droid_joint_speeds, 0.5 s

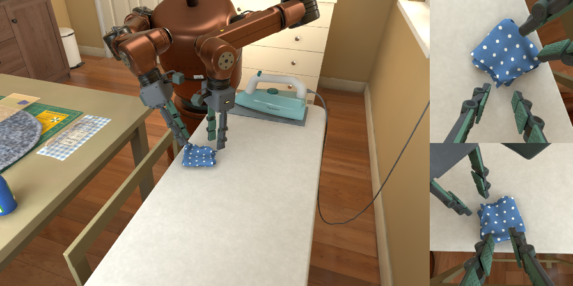R joints 116 10 -50 45 88 -86 -48, 801 223 775, -1 43 -90, 96 25 11, 30. L joints 134 74 -109 97 115 -77 2, 741 309 744, -1 -3 -100, -65 -76 3, 41. Torso joints 76. Camera 1494 565 1302, -77 -27 -59, -33 94 0

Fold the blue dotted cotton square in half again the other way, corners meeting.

[-0.05, 0.05, 0.00, 0.14, -0.01, 0.00, 0.08, 0.79, 0.01, -0.04, -0.02, -0.01, -0.02, -0.03, 0.28, 0.70, 0.000]
